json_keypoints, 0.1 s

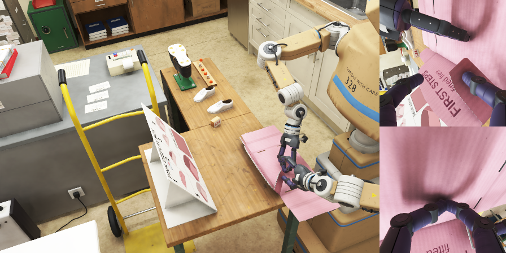R 403 16 16, 36 42 -83, -15 91 39, 0, tips 0 -1 143, 0 8 146. L 446 65 85, 10 -86 -50, 0 50 -86, 54, tips 0 36 146, 0 -34 147. Base. Camera 930 716 1026, -17 -73 -67, -94 31 -10
{"right": {"points": [359.4, -34.0, 116.1, 404.1, 7.3, 12.2, 401.0, 25.5, 20.0], "thumb": [0.0, -1.3, 142.8], "index": [0.0, 7.6, 146.3]}, "left": {"points": [433.4, 167.7, 145.0, 445.8, 83.0, 53.2, 445.5, 46.0, 116.9], "thumb": [0.0, 35.8, 146.3], "index": [0.0, -34.5, 146.7]}, "base": [0.0, 0.0, 0.000]}

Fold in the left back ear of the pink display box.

{"right": {"points": [358.6, -33.1, 109.4, 402.5, 7.9, 5.1, 399.5, 26.1, 12.8], "thumb": [0.0, 21.4, 128.3], "index": [0.0, -31.5, 119.0]}, "left": {"points": [453.1, 148.0, 137.5, 465.7, 63.2, 45.8, 465.3, 26.3, 109.4], "thumb": [0.0, 34.9, 145.3], "index": [0.0, -34.6, 146.2]}, "base": [0.1, 0.0, 0.000]}
